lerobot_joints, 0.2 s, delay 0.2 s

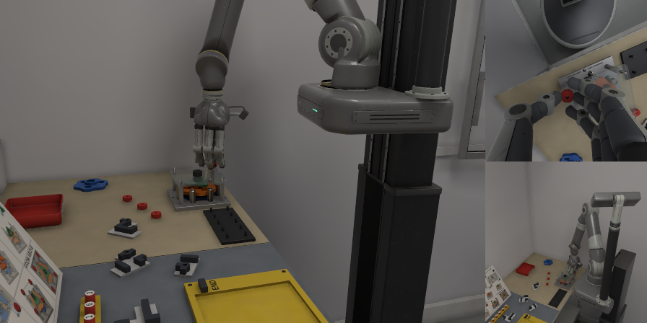R joints 47 33 13 134 -31 18 -85, 368 -211 97, 0 0 -100, 34 94 0, 19, tips 0 -20 175, 30 11 176, 0 22 179, -30 10 176. Torso joints 872. Base. Camera 500 1081 467, -16 -95 -28, -99 16 2
{"j1.pos": 46.7, "j2.pos": 32.5, "j3.pos": 13.0, "j4.pos": 134.0, "j5.pos": -31.3, "j6.pos": 18.0, "j7.pos": -84.6, "grip.pos": 12, "thumb_x.pos": 0.0, "thumb_y.pos": -19.8, "thumb_z.pos": 174.8, "index_x.pos": 30.3, "index_y.pos": 10.7, "index_z.pos": 176.0, "middle_x.pos": 0.0, "middle_y.pos": 22.3, "middle_z.pos": 179.2, "ring_x.pos": -30.3, "ring_y.pos": 10.3, "ring_z.pos": 176.0, "t1.pos": 871.8, "forward.pos": 0.0, "left.pos": 0.0, "turn_left.pos": 0.0}

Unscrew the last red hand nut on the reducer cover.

{"j1.pos": 57.4, "j2.pos": 34.7, "j3.pos": 24.6, "j4.pos": 133.7, "j5.pos": -50.5, "j6.pos": 22.5, "j7.pos": -124.0, "grip.pos": 2, "thumb_x.pos": 0.0, "thumb_y.pos": -10.3, "thumb_z.pos": 171.0, "index_x.pos": 30.3, "index_y.pos": 10.5, "index_z.pos": 176.0, "middle_x.pos": 0.0, "middle_y.pos": 9.3, "middle_z.pos": 175.2, "ring_x.pos": -30.3, "ring_y.pos": 10.1, "ring_z.pos": 175.9, "t1.pos": 871.8, "forward.pos": 0.2, "left.pos": -0.1, "turn_left.pos": 0.0}
